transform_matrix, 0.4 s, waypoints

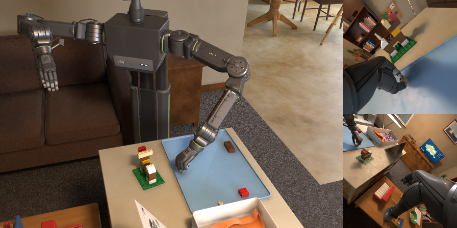R 440 -225 358, 0 0 -100, 79 61 0, 81, tips 13 -10 103, 18 89 104, 3 90 105, -11 90 102, -24 88 86. L 443 329 24, 0 -1 -100, -67 74 -1, 3, tips 13 -28 104, 13 -51 105, 5 -37 57, -8 -33 51, -17 -32 45. Base. Camera 1500 554 1054, -80 -21 -57, -26 96 1
right matrix: -0.609 0.794 0.000 0.440 0.794 0.609 0.000 -0.225 0.001 0.000 -1.000 0.358; gripper: 0.081; thumb: 0.013 -0.010 0.103; index: 0.018 0.089 0.104; middle: 0.003 0.090 0.105; ring: -0.011 0.090 0.102; little: -0.024 0.088 0.086
left matrix: -0.742 -0.671 0.003 0.443 -0.671 0.742 -0.005 0.329 0.001 -0.006 -1.000 0.024; gripper: 0.003; thumb: 0.013 -0.028 0.104; index: 0.013 -0.051 0.105; middle: 0.005 -0.037 0.057; ring: -0.008 -0.033 0.051; little: -0.017 -0.032 0.045
base: 0.000 0.000 0.000

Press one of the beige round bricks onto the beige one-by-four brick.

right matrix: -0.609 0.794 0.000 0.440 0.794 0.609 0.000 -0.225 0.000 0.000 -1.000 0.358; middle: 0.003 0.089 0.105
left matrix: -0.742 -0.671 0.003 0.450 -0.671 0.742 -0.005 0.314 0.001 -0.006 -1.000 0.070; gripper: 0.000; thumb: 0.014 -0.040 0.099; index: 0.015 -0.038 0.100; middle: 0.005 -0.036 0.058; ring: -0.008 -0.034 0.051; little: -0.016 -0.032 0.045
